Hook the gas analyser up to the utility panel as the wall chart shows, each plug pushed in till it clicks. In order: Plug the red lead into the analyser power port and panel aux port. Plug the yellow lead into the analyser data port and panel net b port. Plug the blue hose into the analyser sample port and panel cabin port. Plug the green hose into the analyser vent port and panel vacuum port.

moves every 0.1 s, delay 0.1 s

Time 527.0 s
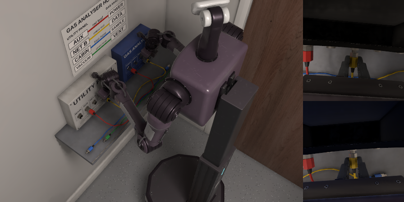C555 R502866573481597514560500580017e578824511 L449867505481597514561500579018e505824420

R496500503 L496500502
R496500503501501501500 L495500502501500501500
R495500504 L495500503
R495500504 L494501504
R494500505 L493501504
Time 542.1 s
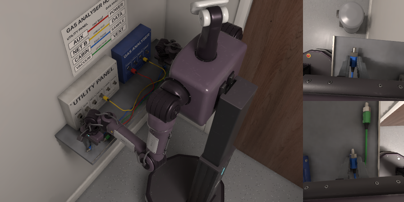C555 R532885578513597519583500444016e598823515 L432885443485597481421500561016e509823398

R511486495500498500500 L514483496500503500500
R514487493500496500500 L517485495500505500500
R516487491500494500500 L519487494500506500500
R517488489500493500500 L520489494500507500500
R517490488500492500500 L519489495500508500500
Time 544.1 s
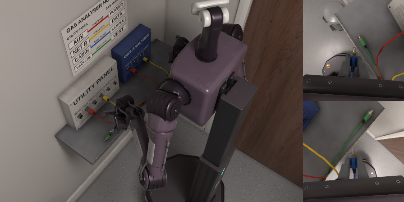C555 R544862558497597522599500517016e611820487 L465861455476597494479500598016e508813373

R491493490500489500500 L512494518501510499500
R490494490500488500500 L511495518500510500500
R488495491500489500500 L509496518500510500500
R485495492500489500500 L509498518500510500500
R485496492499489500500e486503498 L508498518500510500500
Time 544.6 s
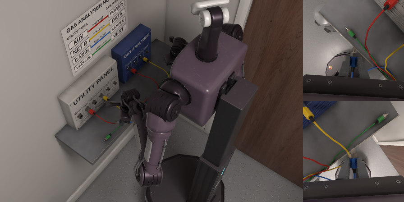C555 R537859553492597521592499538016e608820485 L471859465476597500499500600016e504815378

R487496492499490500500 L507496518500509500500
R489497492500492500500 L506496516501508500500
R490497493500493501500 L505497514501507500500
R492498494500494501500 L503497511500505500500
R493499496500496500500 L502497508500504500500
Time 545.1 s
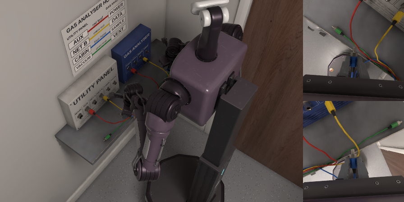C555 R530857550488597519585500553016e604822485 L474858474476597504514500599016e502818384

R496500498 L502499506
R498499499500498500500 L501499504500501500500
R499499499 L501499501500501500500
hold
hold
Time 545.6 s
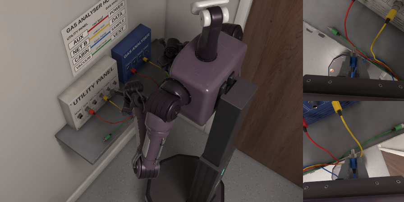C555 R528857549488598518582500557016e602822486 L475857476476597504518500598016e502819386

hold
R500499499 L501499501
R498499499500499500500e494501499 L501499503500502500500
R495499499500497500500 L502500506500503500500
R492499498500496500500 L502500509500504500500
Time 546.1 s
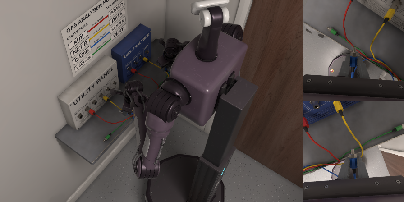C555 R526857549487597518581500559016e601822486 L475857478477597505520500598016e502819388

R489499498500495500500 L503500514500506500500
R487500499500494500500 L503500517500508500500
R485501499500493500500 L502499519500509500500
R484501500500493501500 L500499521500509500500
R485500501500493501500 L498498521501508500500
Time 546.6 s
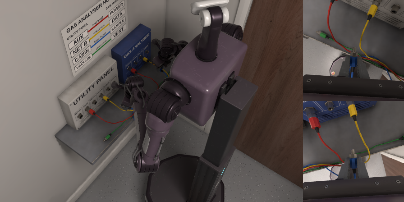C555 R519857549486598517574499567016e596823489 L476857487477597507533501594016e502821394

R485501501500494500500 L496498521501509500500
R484502503500494500500 L494501521500509500500
R484503506500494500500 L493504522500509500500
R484505507500495500500 L492505521501509500500
R484506507500496501500 L491505519501508501500
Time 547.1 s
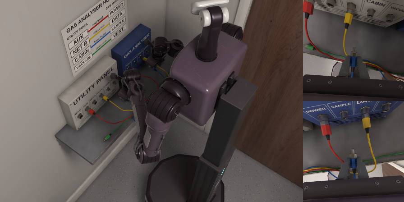C555 R510859552484598515566500575016e589825494 L473858499480597511549500587016e504824406

R484507507500496501500 L489506517500506501500
R484507508 L487506516500505500500
R485507509501498500500 L486507514500505500500
R487506509 L486508512501504500500
R489505508500499501500 L487507510
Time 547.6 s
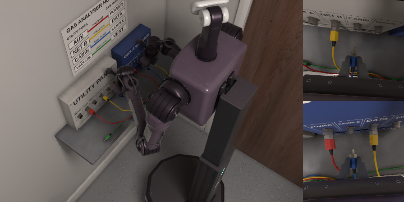C555 R500864558483597514561499579016e583825504 L465863510481597514559500581016e505824417

R491504507500499501500 L489506508500501500500
R493504505 L491504506500501501500
R494502504 L493504504
R497501502 L495503503
R498500501 L498501502
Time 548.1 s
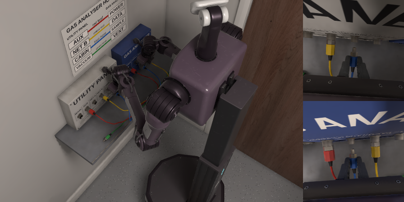C555 R496866561482597514561500579016e581825508 L461866513481597514560500580016e503823421

L500500500500501500500
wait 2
R501499499
hold
R500499500 L499499499
R498498500500499500500 L498499499
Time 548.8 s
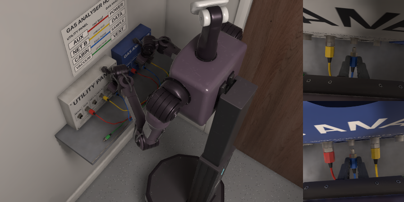C555 R496866561482597514561500579016e580824508 L460866514481597514561500579016e503823422

R498498500 L498499500
R499499500 L499500500500500499500
R499500500 L499500499
R498500500500500499500 L499499499
hold
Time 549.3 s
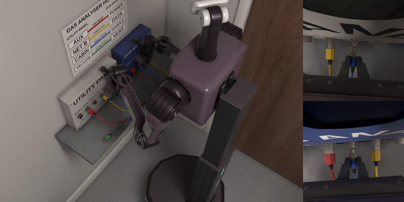C555 R495866562482597514560500580016e579824509 L459867514482597514561500579016e504823423

hold
hold
R500499499500500501500
L500499500
R500499499500500501500
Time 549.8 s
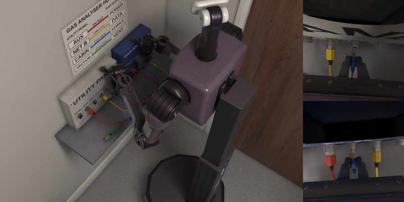C555 R494866562482597513560500580016e578824509 L459866514482597514561500579016e504823423

R500499499501500501500 L500499500
R500499500 L499499500
R499498501 L499499501
R498498501 L499499501
R497499502 L498499502
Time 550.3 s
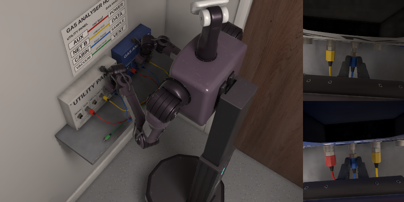C555 R494866562481597514560500580016e578824510 L458866515482597514561500579016e503823424

R497499502 L498499502
R497499502 L497499503
R497499502500500501500 L497500503
R497499502 L497500503
R497499503 L497500503501500501500
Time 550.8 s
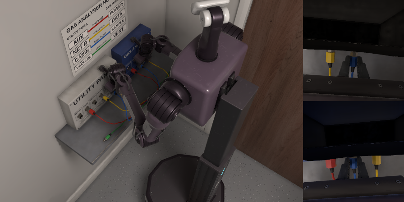C555 R493866563481597514560500580016e577824511 L457866515482597514561500580016e503823425

R496499503501500501500 L496500503
R495499504 L495500503
R494499505501500502500 L495500504
R494499505 L494500505
R494499505 L493500505
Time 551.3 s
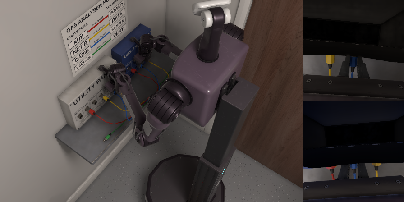C555 R492866563481597514560500580016e577824512 L457866516482597513560500580016e502822426

R494499505 L493500505502500502500
R494500504501500502500 L494500504
R494500505 L494500504
L494500505
R493500505
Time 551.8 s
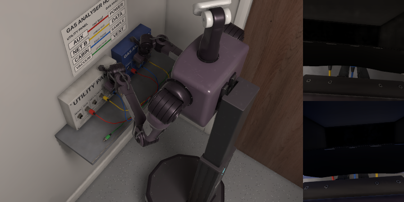C555 R492866564481597514559500580016e576823512 L456866516481597514561500580016e502822427

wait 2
R494499505 L495500504
R495499504 L496500504
R496500503 L498500502501500500500
R498500502501500501500 L499500501
R499500501 L501499501
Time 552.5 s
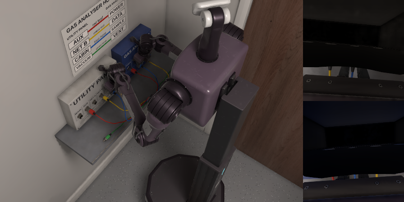C555 R492866564481597514559500580016e576824512 L456866516481597514560500580016e502822426

R500499500 L502499500500500500500
R501499499500500500500 L503499499
R502498499 L503498499
L503498498
hold
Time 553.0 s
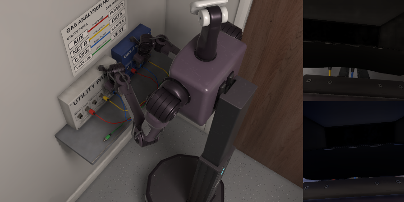C555 R492866564481597514559500580016e577824511 L456866516481597514560500580016e502823425

hold
R502498499500500501515 L503498498500500500514
R502498499500500500512 L503498498500500500513
hold
hold
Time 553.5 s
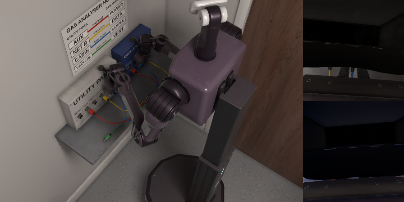C555 R492866564481597514559500580028e577824511 L456866516481597514560500580016e502823425

R502499498
hold
hold
hold
L500500500
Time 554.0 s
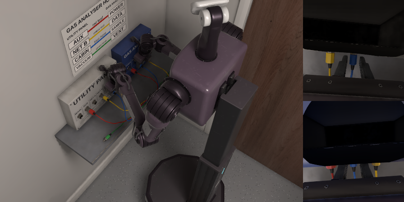C555 R493866564481597514559500580028e577824511 L457866516481597514560500580029e502823425

hold
hold
hold
R501497499 L501497498
R502494498 L501494498
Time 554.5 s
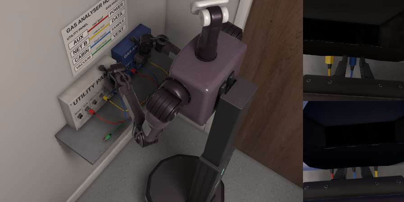C555 R493866563481597514559500580028e577824511 L457866516481597514560500580029e502823425

R503489497 L502489498
R503486496 L503485498
R504484496 L503483497
R505485497500501500500 L504484495
R508489498500503500500 L504489491500498500500
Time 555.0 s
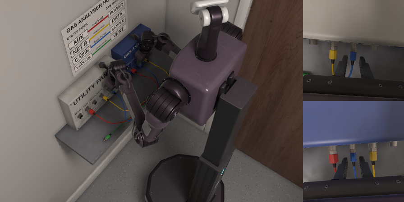C555 R494858562481597514560500580028e575824506 L458858515481597514560500580029e502823425

R512493501500506500500 L503493486500494500500
R516494505501510501500 L502494481500491500500
R519495509501513500500 L501495477500488500500
R522496511500515500500 L500496475500486500500
R522497512500516500500 L498498474500485501500
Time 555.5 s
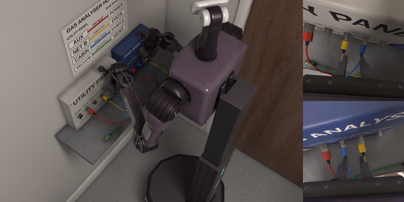C555 R504855566484597518575500566028e580825504 L458855504479597511544500590029e502823416

R521499511500516500500 L498500475500484501500
R520499511500516500500 L498500477500485500500
R519498511500515500500 L497499478500486500500
R518498510500514500500 L497498478500487500500
R517499510501514500500e505500504 L497499479500487499500
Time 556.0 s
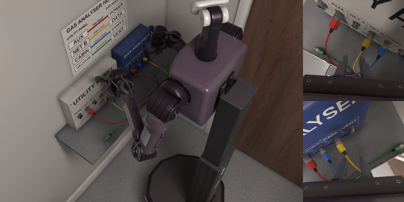C555 R514855572490597521591501541028e585825504 L456855492476597505517500598029e500823407

R516500509501514500500 L496500479500486499500
R516501508500515500500 L496501479500486500500
R516502508500515500500 L495501478501486500500
R517503509500514500500 L495502478501486499500
R518504510500515500496 L495502478501486499496
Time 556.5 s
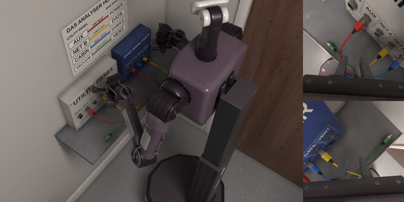C555 R522856576496597524599500516028e589825506 L453856481477597500493498600029e500822401

R516505509500515500500 L495502480501486500500
R515504509500514500500 L496502481501486500500
R515504510500514500506 L497502482500486500506
R516505510500514500500 L498503483500486499500
R516505509500514500500 L498503485501486499500
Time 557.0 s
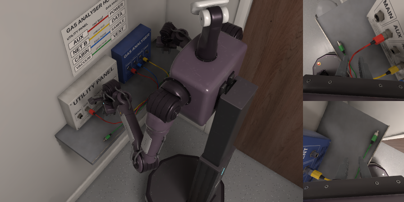C555 R532859582503597524599500485024e594824508 L450857470479598495463497593025e501821395

R515504508500513500500 L499504486501486500500
R514505508500513500500 L501505487500486500500
R515506507500513500500 L502506488500486500500
R516507507500512500500 L503509489501484500500
R517509507500512500500 L503512490501483501500
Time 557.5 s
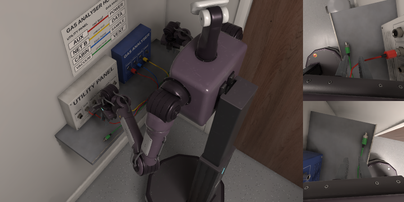C555 R540862586508597522593500463024e596824510 L450860464481598491441496581025e501820392

R516513507500512499500 L503515490500484501500
R516516507501512499500 L504516491500485501500
R515518507501511500500 L504518493500487500500
R514518506500509501500 L503519494500490500500
R511518505500506500500 L502521496501493500500
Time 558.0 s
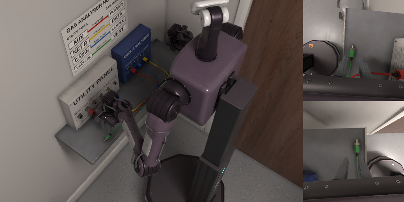C555 R548871591514597520582500443024e600823511 L452870460484598486421495561025e502820390

R508519503500503500500 L501521499
R506518503 L501520500500499501500
R505516502 L501518500500499501500
R504513501 L501515501
R503510500 L501512501500500500500
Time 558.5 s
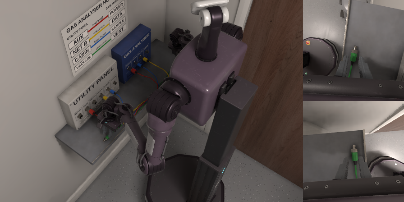C555 R552881593514597519580500440024e601823512 L452881459484598486417495556025e507822393

R502507500 L500508500
R501504499 L500504499
R500502499 L500502499
hold
hold
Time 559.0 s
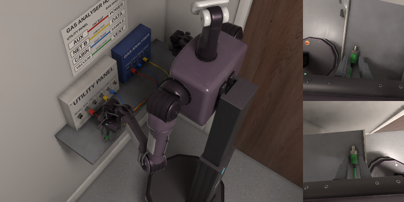C555 R553884593514597519580500440024e601823512 L452884460484598486417495556025e509822395

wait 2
R500500499 L501500499
R500501499 L500501498
R501503499 L500504498500501499500
R502505500 L500506498
R502506500 L500506499500501500500
R502506500 L499505499500502500500
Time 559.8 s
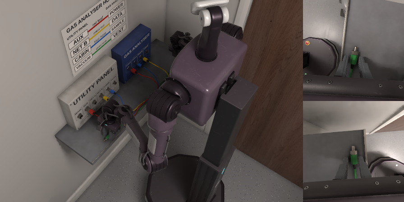C555 R553886593514597519580500440024e601823512 L452886459485598486418496557025e510823396

R502506500 L499505499
R501505500 L500504499500501499500
R501503500 L500503499
R501501499500501500500
hold
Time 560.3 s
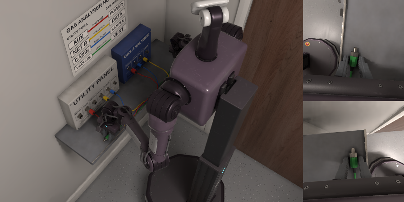C555 R553889594514597519580500440024e601823513 L451889459485598486419497559025e512823397

R500500499 L500500499
R500500499500500500476 L500500499499501500476
hold
L500500499500500500500
hold
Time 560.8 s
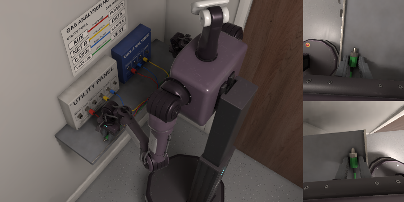C555 R553889594515597519579500439024e601823513 L451889459485598485420497559025e511823397

hold
hold
hold
hold
R501498499 L501497498
R501496498 L502495497
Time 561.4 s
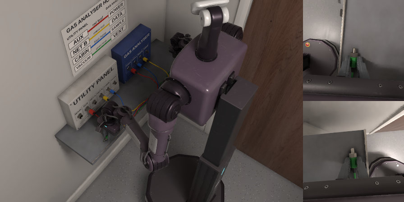C555 R553889594515597519579500439016e601823513 L451889459485598485420497559016e511823397

R503493496500499500500 L503492497
R505491493499499500500 L505490496
R508490491 L508491493
R511491491 L511492490
R515492489 L515493489500500499500
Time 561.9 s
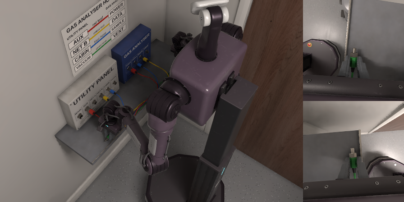C555 R556885591514597518580500440016e602823510 L454885457485598485420497559016e511822393

R516494487 L518494489499501499500
R516495486 L520495488499501499500
R517495486 L521496486499501498500
R518495485 L521496488
R518494485 L519495489499501500500
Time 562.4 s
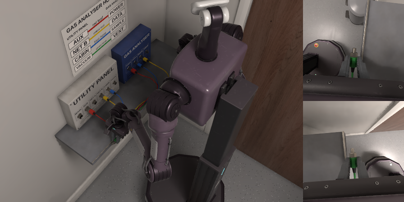C555 R565882583514597518580500440016e608822501 L464882450487598484420499561016e513819384

R516494486500499500500 L518494490
R515494487 L517494490500501500500
R514494489500499500500 L515495491500502500500
R512495491500498500500 L514496492
R510497493 L511497495
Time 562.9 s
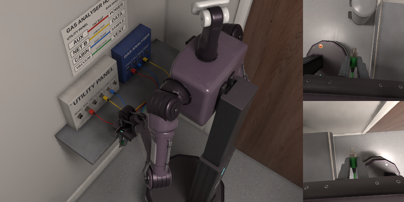C555 R573879576513597518581500441016e612820490 L473879445486598484422499563016e513814375

R507498494 L508498497500501499500
R504498497 L505498498
R502499498
L501499499
R501500498500499500500
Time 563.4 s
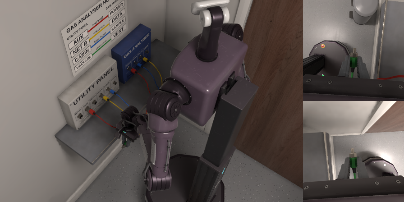C555 R575879574513597518581500442016e613819486 L476878444487598484423500563016e513813372

hold
hold
L501500499
hold
hold
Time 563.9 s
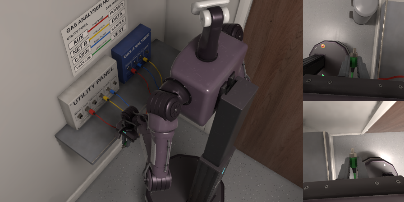C555 R575879574513597518582500443016e613819486 L476878444487598484423500563016e513813372

hold
hold
hold
hold
hold
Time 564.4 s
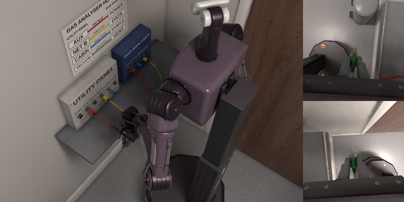C555 R575879574513597518582500443016e613819486 L476878444487598484423500563016e513813372

hold
hold
hold
hold
hold
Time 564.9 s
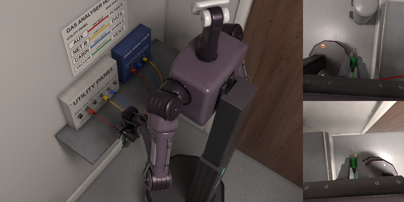C555 R575879574513597518582500443016e613819486 L476878444487598484423500563016e513813372

hold
hold
hold
hold
hold
